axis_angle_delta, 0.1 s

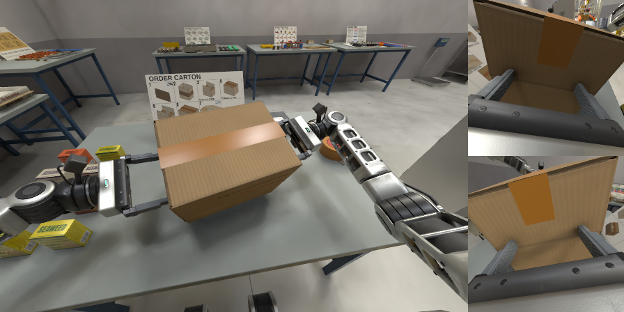R 471 -180 160, -18 97 -18, 91 24 33, 110. L 393 124 158, 31 -93 -18, -91 -24 -33, 109. Base. Head -8 42. Camera 123 -12 451, 74 -10 -67, -14 -99 0

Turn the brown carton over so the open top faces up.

right position: 1.0 1.1 0.9; rotation: 0.35 -0.93 0.09 21.4
left position: 1.0 -0.3 1.0; rotation: 0.16 -0.99 -0.04 21.3
base: 0.0 0.0 0.0
